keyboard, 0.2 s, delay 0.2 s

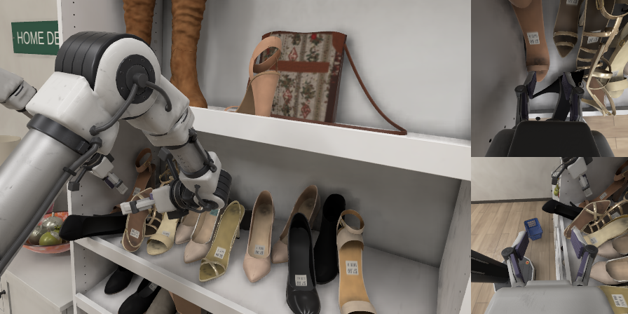R -201 300 708, -79 39 48, 52 0 85, 77. L -361 374 1004, 34 78 53, 81 5 -59, 48. Camera 1630, 2 24 97, 100 -7 0

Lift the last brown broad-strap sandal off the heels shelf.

L> d8 r9 w18 i7 q2 l4 x7
